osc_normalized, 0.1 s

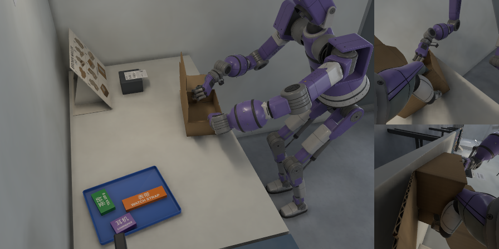R 613 -140 51, 90 -16 -40, 17 98 0, 0, tips 18 36 107, 20 50 108, 6 45 63, -10 43 56. L 563 109 23, -3 -24 -97, 16 96 -24, 3, tips 16 -40 122, 20 -58 124, 4 -58 124, -13 -60 121. Base. Camera 1015 1231 1063, -21 -74 -64, -96 27 0

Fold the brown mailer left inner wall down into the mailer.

[0.000, 0.000, 0.000, 0.000, 0.000, 0.000, 1.00, 0.000, 0.000, 0.000, 0.000, 0.000, 0.000, 0.000, 0.000, 0.000, 0.000, 0.000, 0.000, 0.000, 0.000, 0.000, 0.000, 0.000, 0.000, 1.00, 0.000, 0.000, 0.000, 0.000, 0.000, 0.000, 0.000, 0.000, 0.000, 0.000, 0.000, 0.000, 0.000, 0.000, 0.000]
